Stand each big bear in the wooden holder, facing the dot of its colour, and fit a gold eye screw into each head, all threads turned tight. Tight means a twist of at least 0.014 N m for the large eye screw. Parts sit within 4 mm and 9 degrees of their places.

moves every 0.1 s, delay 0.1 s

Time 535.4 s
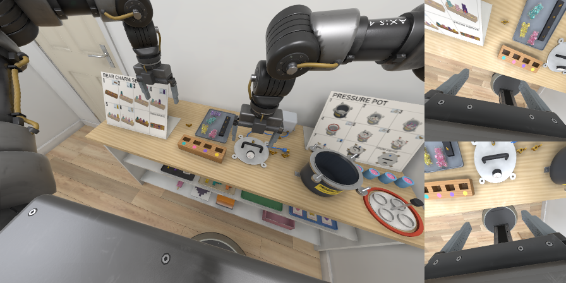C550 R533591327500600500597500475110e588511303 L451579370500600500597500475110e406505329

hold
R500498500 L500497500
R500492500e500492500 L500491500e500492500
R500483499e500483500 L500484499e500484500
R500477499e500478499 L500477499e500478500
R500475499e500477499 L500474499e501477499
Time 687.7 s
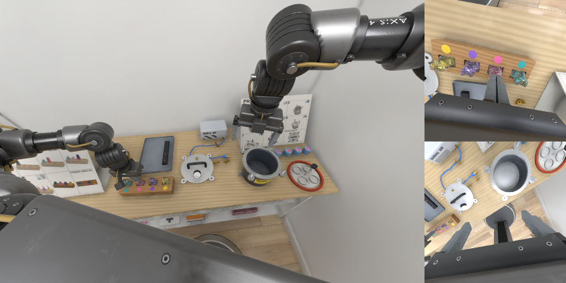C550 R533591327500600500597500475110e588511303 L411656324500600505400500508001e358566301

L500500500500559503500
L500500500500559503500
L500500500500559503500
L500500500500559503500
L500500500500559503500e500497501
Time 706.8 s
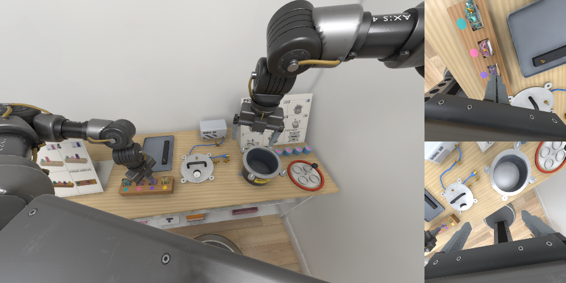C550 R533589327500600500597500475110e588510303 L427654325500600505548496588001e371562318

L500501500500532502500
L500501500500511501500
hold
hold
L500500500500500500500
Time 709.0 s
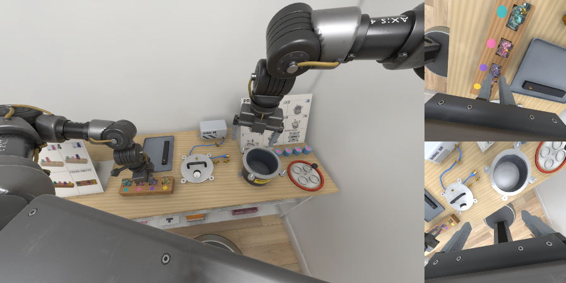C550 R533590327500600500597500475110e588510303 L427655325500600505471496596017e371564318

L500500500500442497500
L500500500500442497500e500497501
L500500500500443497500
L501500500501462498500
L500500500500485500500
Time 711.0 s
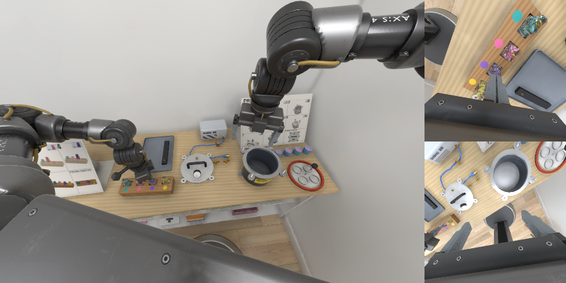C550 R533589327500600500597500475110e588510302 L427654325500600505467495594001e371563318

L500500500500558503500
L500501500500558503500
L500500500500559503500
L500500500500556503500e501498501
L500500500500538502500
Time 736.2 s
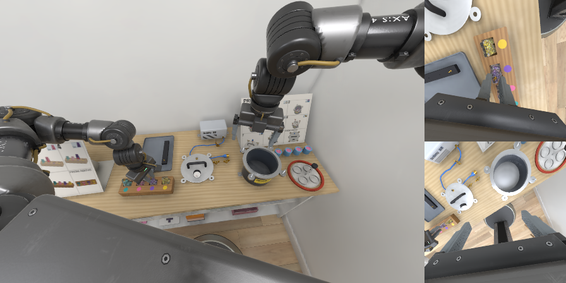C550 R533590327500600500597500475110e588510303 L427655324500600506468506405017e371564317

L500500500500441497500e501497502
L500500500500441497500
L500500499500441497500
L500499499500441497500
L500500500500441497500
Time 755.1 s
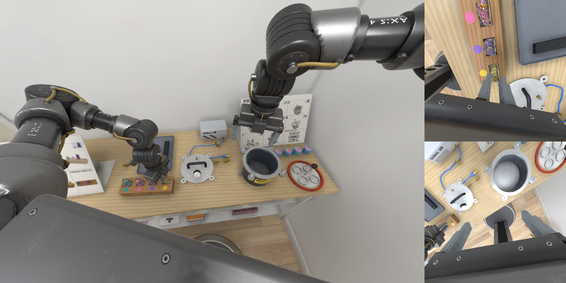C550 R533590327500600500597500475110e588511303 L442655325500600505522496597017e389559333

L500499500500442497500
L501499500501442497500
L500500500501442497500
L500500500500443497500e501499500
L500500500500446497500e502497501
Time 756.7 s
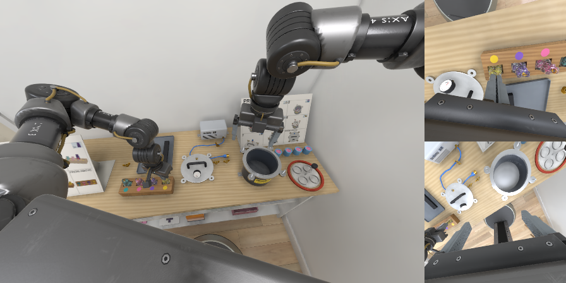C550 R533590327500600500597500475110e588510303 L442655325500600505406498535001e390559333

L500500500500558503500
L501500500500557503500e501498501
L500500500500558503500e501496501
L500500500500559503500
L500500499499558503500
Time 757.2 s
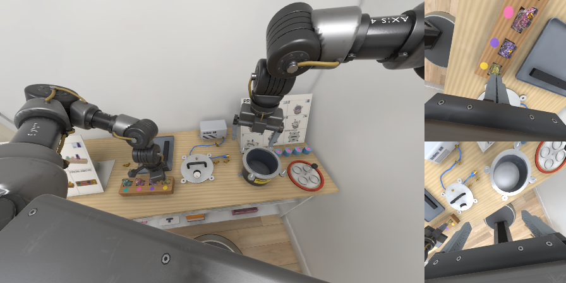C550 R533590327500600500597500475110e588510303 L442655325500600505483495598001e389559333

L500500499499558503500
L500500500500558503500e501498501
L500500500500557503500
L500500500500558503500
L501500500500546502500
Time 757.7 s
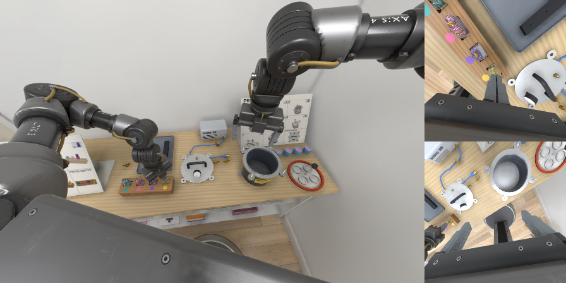C550 R533590327500600500597500475110e588510303 L443654325499600505579498561001e390558333

L500500500500522501500
hold
hold
hold
L500499499500500500516
hold
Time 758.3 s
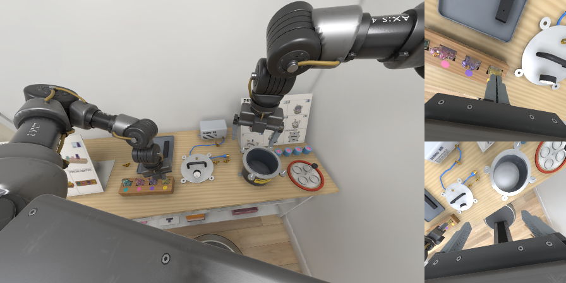C550 R533590327500600500597500475110e588510302 L443654325499600505597499524001e389559333

L500500500
hold
hold
hold
L500500500500487499500
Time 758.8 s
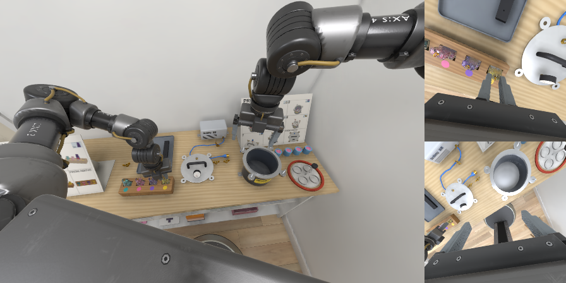C550 R533590327500600500597500475110e588510302 L443654325500600505597499524017e389559333

L500499500500463498500e501497501
L500499499500447497500e502496501
L500500499500442497500
L500500500500441497500
L500500500500441497500
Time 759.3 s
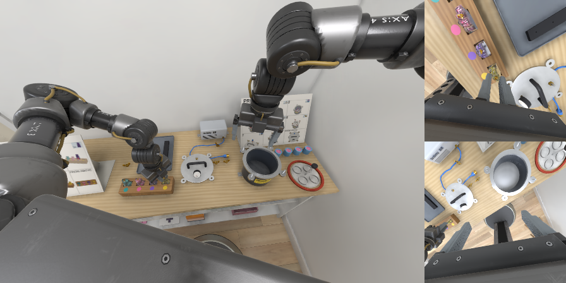C550 R533590327500600500597500475110e588510303 L442655325500600505551496586017e389558333

L500500500500441497500
L500500500500441497500e500499500
L500499500500441497500e501496501
L500499500501441497500
L500500500500441497500
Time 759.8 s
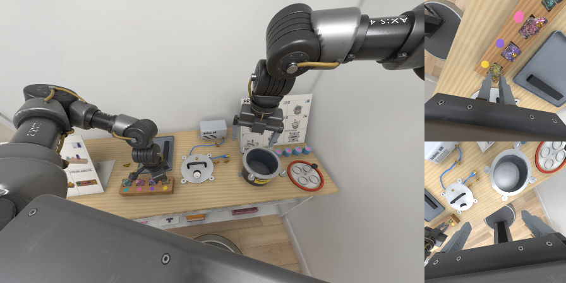C550 R533590327500600500597500475110e588510303 L442655325500600505446496584017e389559333

L500500500500441497500
L500501500500441497500
L500500500500441497500e502499500
L500500500500442497500e502497501
L500500500501441497500
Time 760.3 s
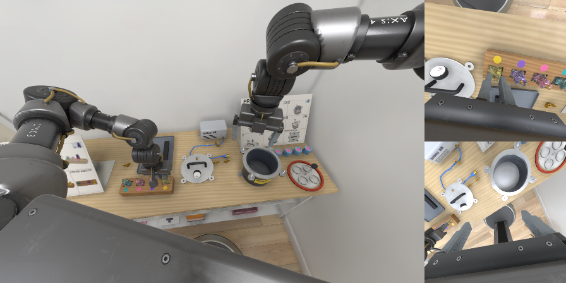C550 R533590327500600500597500475110e588510303 L442655325500600505401501489017e389560333

L500500499500441497500
L500499500500441497500
L500500500500441497500e502499501
L500500500500441497500e502498501
L500499500500442497500e501499500
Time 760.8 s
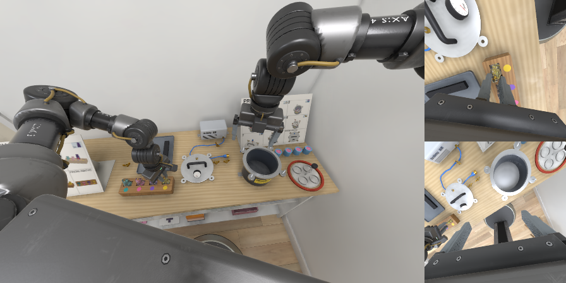C550 R533590327500600500597500475110e588510303 L442655325500600506465506406017e389559333

L500500500500440497500
L500500500500440497500
L500500500500442497500
L500500500500441497500e501499500
L500500500500441497500e501498501
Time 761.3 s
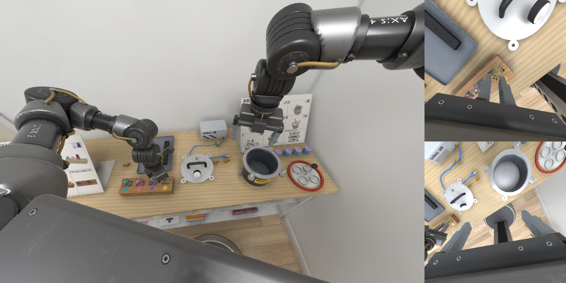C550 R533590327500600500597500475110e588510303 L442655325499600505568505427017e389560333

L501500500500455497500e500499500
L500500499500478499500
L500499500500494500500
hold
hold
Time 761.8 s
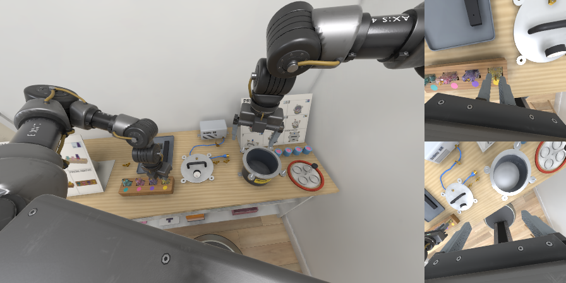C550 R533590327500600500597500475110e588510303 L443654325499600505596502472017e389559333

L500500500500500500483
hold
hold
hold
L500500500500514500500
L501499499500537502500
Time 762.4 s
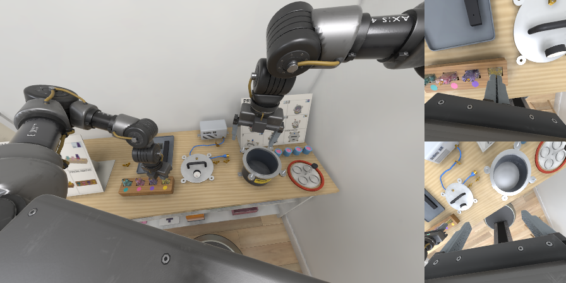C550 R533590327500600500597500475110e588510303 L442655325499600505595502470001e389559333

L501499499500553503500
L500500500500558503500e501497501
L500500500500558503500
L500499500500559503500
L500500500500560503500
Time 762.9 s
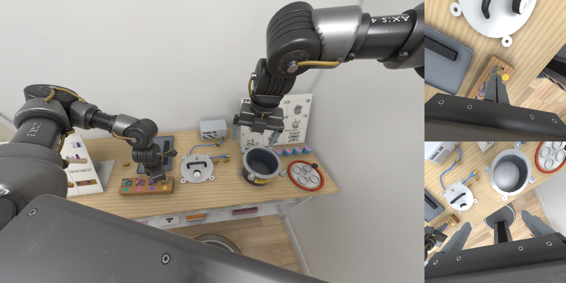C550 R533590327500600500597500475110e588510302 L442654325499600506526506404001e389559333

L500500500500559503500
L500500500500558503500e502498500
L500500500500558503500e502496501
L500500500500559503500
L500500499500559503500
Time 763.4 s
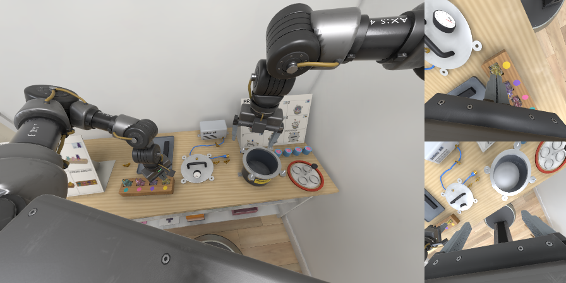C550 R533590327500600500597500475110e588510303 L442655325500600506426504433001e389559333

L500500499500559503500
L500500499500559503500e501499500
L500500500500559503500e501497501
L500500500500559503500
L500500499500559503500
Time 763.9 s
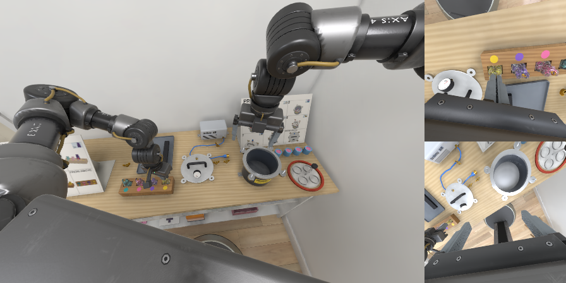C550 R533590327500600500597500475110e588510303 L442654325500600506407498537001e389558333

L500500500500559503500
L500500500500559503500e501498500
L500500500500559503500e502497500
L500500500500559503500e501499500
L500500499500558503500e501500500
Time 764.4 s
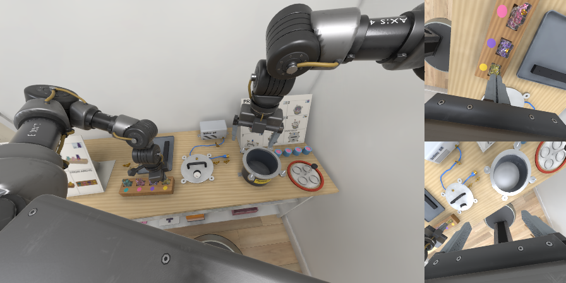C550 R533590327500600500597500475110e588510303 L442655325500600505492495600001e389559333

L500500499500559504500
L500500500500559503500
L500500500499559503500
L500500500499559503500e501498500
L500500500500546503500
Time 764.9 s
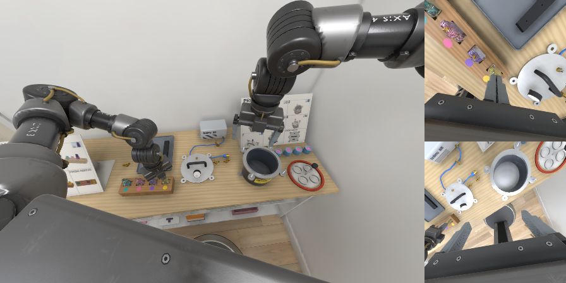C550 R533589327500600500597500475110e588510302 L443655325500600505586498552001e389559333

L500500501500522501500
L500500500500506500500
hold
hold
hold
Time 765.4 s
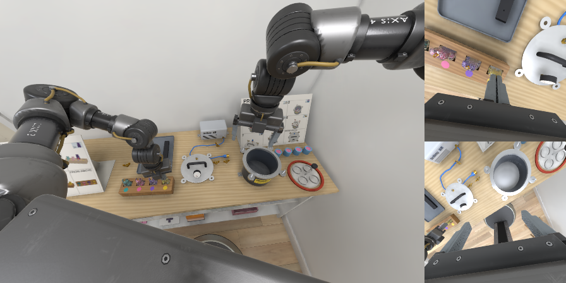C550 R533590327500600500597500475110e588510303 L442655325500600505597499523001e389559333

L500500500500500500516
hold
hold
hold
L500500500500488500500
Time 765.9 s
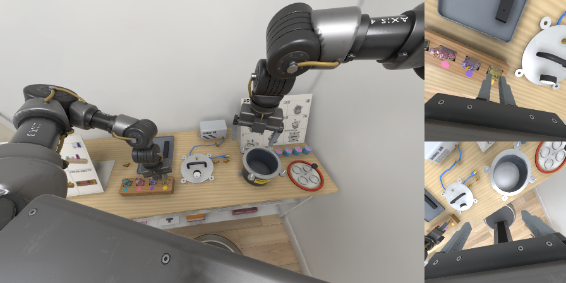C550 R533590327500600500597500475110e588510303 L442655325500600505597499523017e389559333

L500500500500465499500
L501500500500448497500
L500500499500442497500e499499500
L500500499500441497500e500498501
L500499500501441497500e500499500
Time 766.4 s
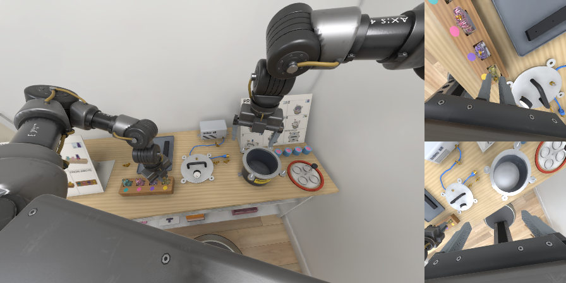C550 R533590327500600500597500475110e588510303 L442655325500600504552496585017e389559333

L500500500501441497500e499500500
L500500500500441497500e499500500
L500500500500441497500e499501500
L501499500500441497500
L501500499500441497500
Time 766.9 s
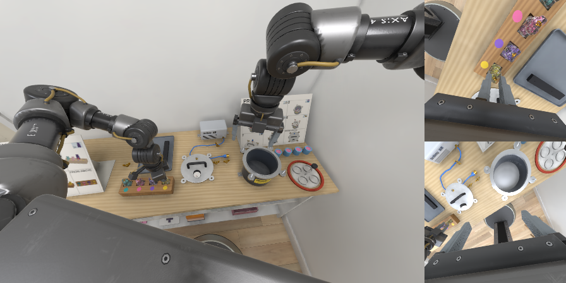C550 R533590327500600500597500475110e588510303 L442655325500600505448496585017e389559333

L500500499500441497500e501500500
L500500500501442497500e501498501
L500500501501441497500e501499501
L500500500500441497500
L500499500500442497500
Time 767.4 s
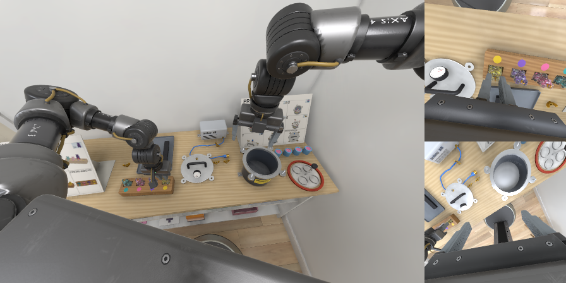C550 R533590327500600500597500475110e588510303 L442655325500600506400501491017e389559333

L500499500500441497500
L500500500500440497500e501498501
L500500500500441497500
L501499500500442497500
L500499499500442497500
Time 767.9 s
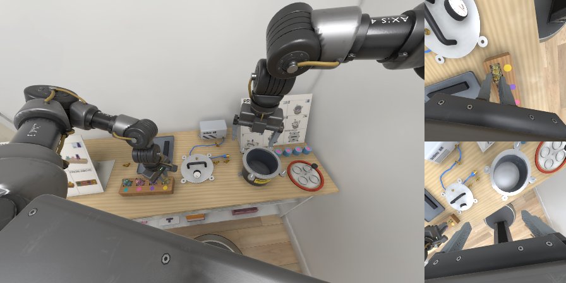C550 R533590327500600500597500475110e588510303 L442655325500600506463505407017e389559333

L500499500500441497500
L500500500500441497500e501499501
L500501500500440497500e501498501
L500500500500441497500e500499500
L500500500500441497500e499501499
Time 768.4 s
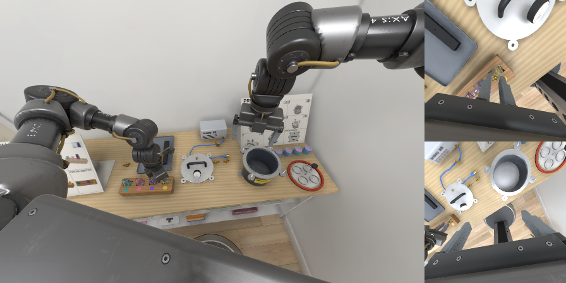C550 R533590327500600500597500475110e588510303 L442655325499600505567504426017e389560333

L500500499500453498500e500501500
L500500500500476499500
L500500500
hold
hold
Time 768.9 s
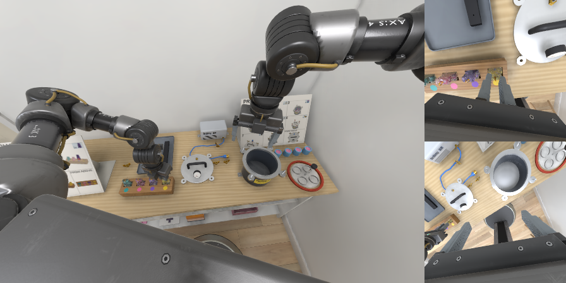C550 R533591327500600500597500475110e588511303 L442656325499600505596502472017e389561333

L500500499500500500483
hold
hold
hold
hold
hold
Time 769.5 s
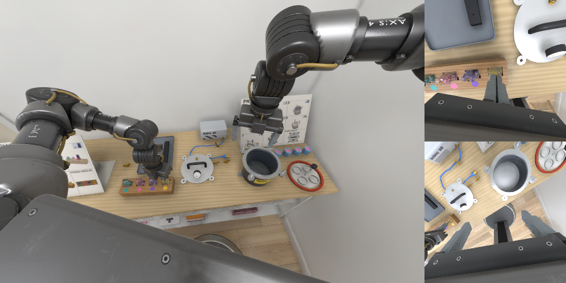C550 R533591327500600500597500475110e588511303 L442656325499600505596502472001e389561333

L500500500500511500500
L500500500500534502500
L500500501500552503500
L501500501500558503500e501499501
L500500500500559503500e501497501
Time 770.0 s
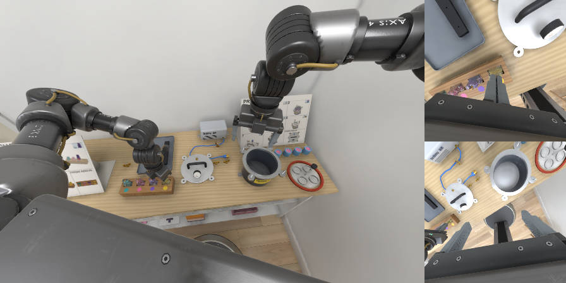C550 R533591327500600500597500475110e588511303 L442656325499600505575504433001e389561333

L500500499500559503500e501498501
L500500500500559503500e500499500
L500500500500559503500
L500500500500559503500
L500500500500559503500
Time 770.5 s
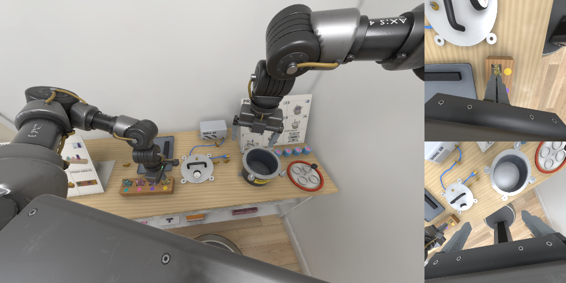C550 R533591327500600500597500475110e588511303 L442656325500600506473505404001e389560333

L500500500500559503500e501498501
L500500499500559503500e502497501
L500500499500559503500e501499500
L500501500500559503500
L500500500500559503500
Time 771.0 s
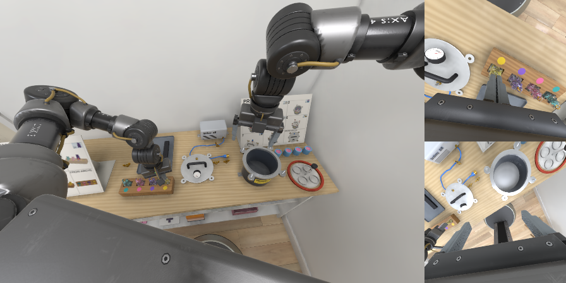C550 R533590327500600500597500475110e588510303 L442655325500600506402501481001e389559333

L500500500500559503500
L500500500500558503500e501497501
L500500500500559503500
L500500500500559503500
L500500500500559504500
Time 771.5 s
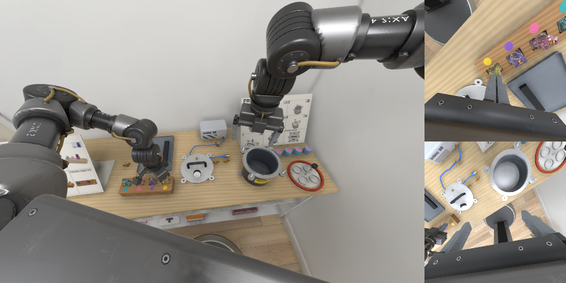C550 R533590327500600500597500475110e588510303 L442655326501600505439496579001e389559333

L500500500500559503500e502499500
L500500500500559503500e501498500
L500500500500559503500e500499500
L500500499499559503500e501500500
L500500500499559503500e501499500
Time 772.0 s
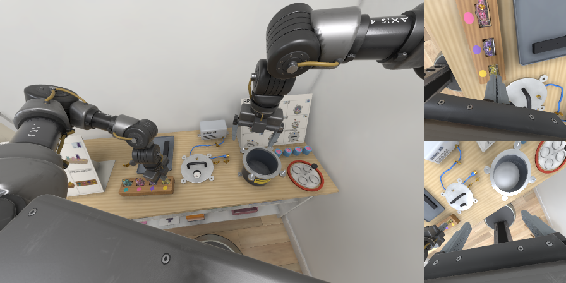C550 R533590327500600500597500475110e588510303 L442655326500600505544495590001e389559333

L500500500500559503500e501499500
L500500500500548502500
L500500500500525501500
hold
hold
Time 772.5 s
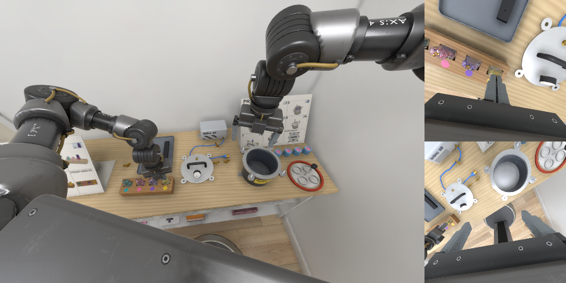C550 R533591327500600500597500475110e588511303 L442656326500600505597499524001e389559333

L500500499500500500516
hold
hold
L500500500
L500500500500497500500
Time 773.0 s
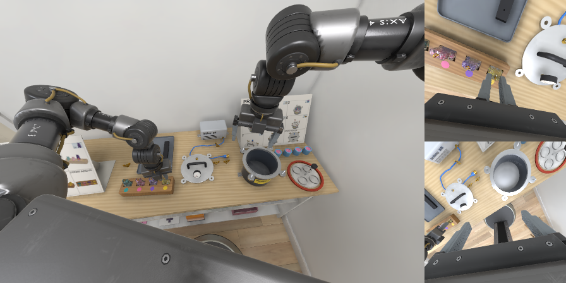C550 R533591327500600500597500475110e588511303 L442656325500600505597499523017e389559333

L501500500500477499500
L501499500500455498500
L500499500500444497500e501499500
L500500500500441497500e501497501
L501500500500441497500
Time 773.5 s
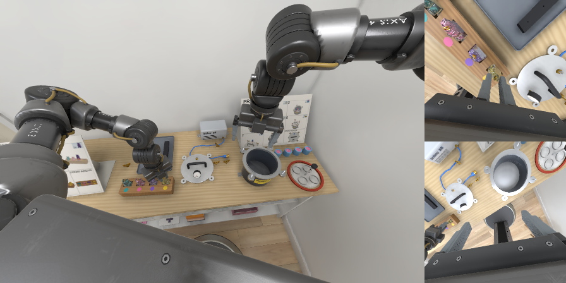C550 R533590327500600500597500475110e588511303 L442656325500600504578498563017e389559333

L501499500501442497500
L500500500501441497500
L500500500500441497500
L500500500500441497500e501499501
L500500500500441497500e501497501
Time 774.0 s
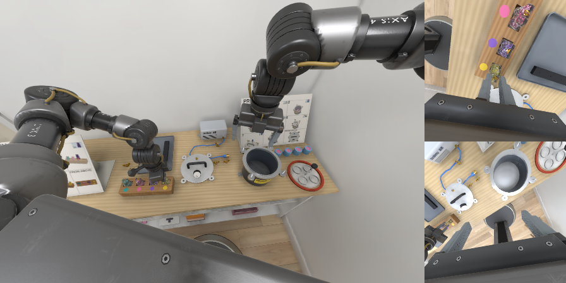C550 R533590327500600500597500475110e588510303 L442655325500600505468495594017e389560333

L500500500500441497500e500499500
L500500500500441497500e500501500
L500500499500442497500e500501500
L500499500500441497500e501500500
L500500500500442497500e501500500
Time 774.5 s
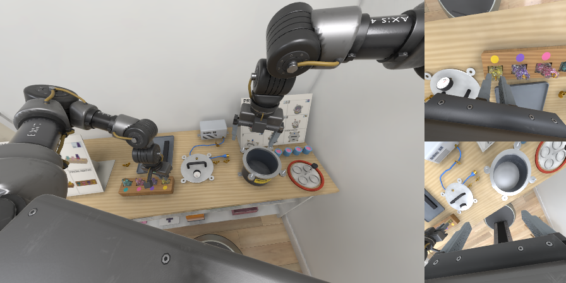C550 R533590327500600500597500475110e588510303 L442655325500600505401500513017e389559333

L500500500500441497500
L501499500500441497500
L501500499500441497500
L500500499500442497500e502498501
L500500500500441497500
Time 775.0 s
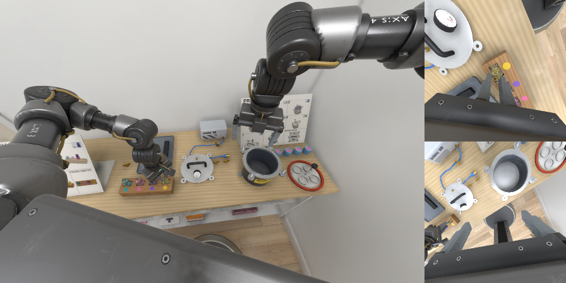C550 R533590327500600500597500475110e588510303 L443655325500600506444505417017e389560333

L500500500500440497500
L500500500500441497500
L500500500500441497500
L500500500500441497500e501499501
L500500500500442497500e501498501
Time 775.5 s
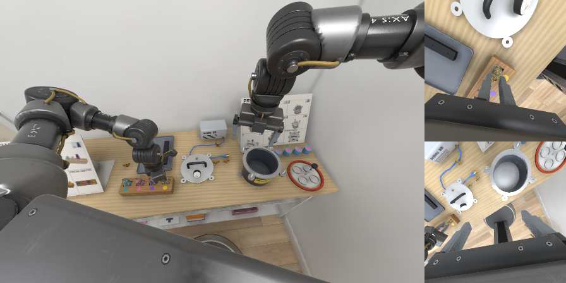C550 R533590327500600500597500475110e588510303 L443655325500600506549505413017e389560333

L500499500500445497500e500498500
L500500499500463498500e499500499
hold
L500500500500498500500
hold
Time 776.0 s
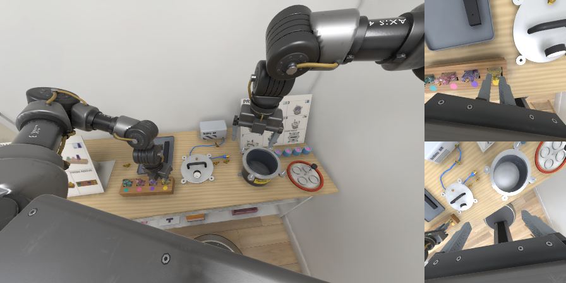C550 R533591327500600500597500475110e588511303 L443656325499600505596502472017e389561333

hold
L500500500500500500483
hold
hold
hold
hold
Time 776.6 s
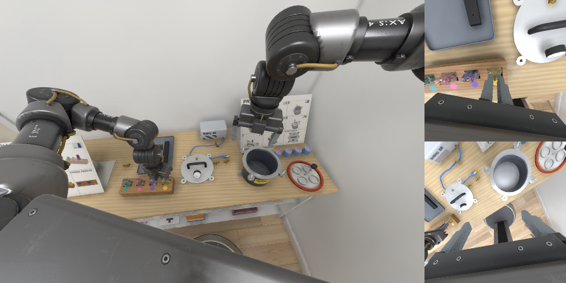C550 R533591327500600500597500475110e588511303 L443656325499600505596502472003e389561333

hold
L500499499500503500500
L500499499500523501500
L500500500500545502500
L500500500500556503500
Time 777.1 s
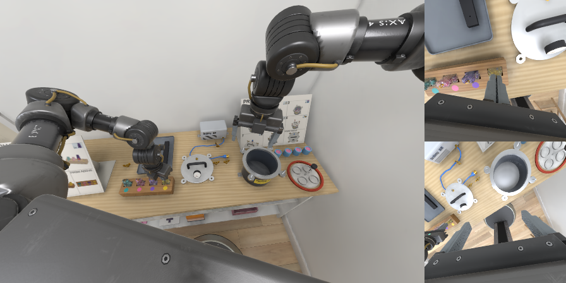C550 R533591327500600500597500475110e588511303 L443656325499600505591503459001e389561332

L500500500500558504500e502498503
L500500500500559504500e503497503
L500500500500559503500e501498500
L500500500500559503500
L500500500500559503500
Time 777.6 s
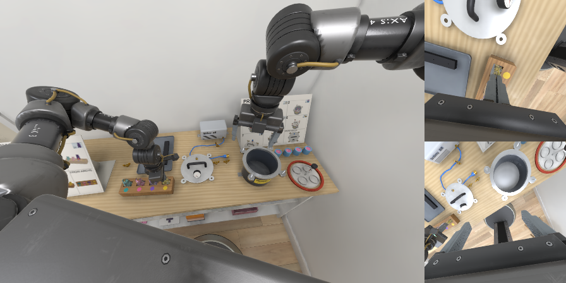C550 R533590327500600500597500475110e588510303 L442656325499600506506506400001e389560333

L501499500500559503500
L500499500500558503500e501497501
L500500500500558503500
L500500500500559503500
L500500499500560503500
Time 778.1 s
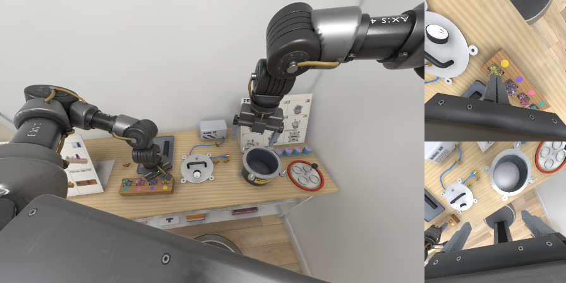C550 R533590327500600500597500475110e588510302 L442655325500600506414503449001e389559333

L500500500500559503500
L500499500500558503500e502497501
L500499500500558503500e502496501
L501500500500558503500e501499500
L500500499500559503500
